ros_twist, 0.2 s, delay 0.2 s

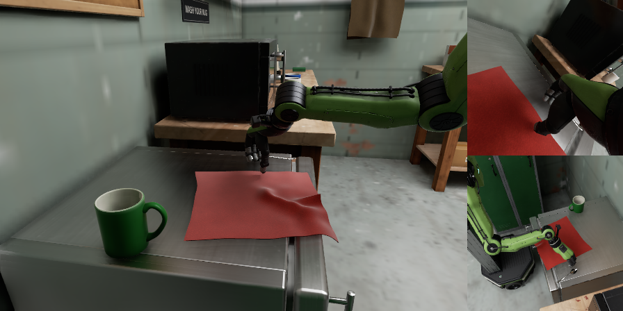R 475 -478 28, 5 -7 -100, 55 -83 9, 51, tips 15 14 125, 21 79 126, 4 79 125, -12 80 122. Camera 389 282 354, 18 -91 -37, -98 -19 -2

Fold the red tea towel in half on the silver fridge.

twist: {linear: {x: 0.000, y: 0.001, z: 0.000}, angular: {x: 0.01, y: 0.00, z: 0.03}}
gripper: {position: 0.050}
thumb: {thumb_x: 0.000, thumb_y: 0.000, thumb_z: 0.000}
index: {index_x: 0.000, index_y: 0.000, index_z: 0.000}
middle: {middle_x: -0.005, middle_y: 0.000, middle_z: -0.001}
ring: {ring_x: 0.000, ring_y: 0.000, ring_z: 0.000}
